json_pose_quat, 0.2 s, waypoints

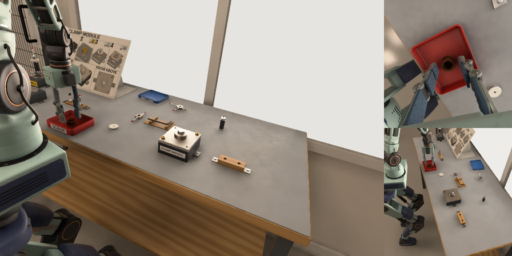R 289 206 48, 0 0 -100, 100 -2 0, 46. Base. Camera -116 -554 468, 76 43 -49, 54 -83 11
{"arm": {"position": [0.289, 0.206, 0.048], "rotation": [0.000, -0.716, -0.699, -0.001], "gripper": 0.046}, "base": [0.000, 0.000, 0.000]}

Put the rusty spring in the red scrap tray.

{"arm": {"position": [0.289, 0.207, 0.077]}}
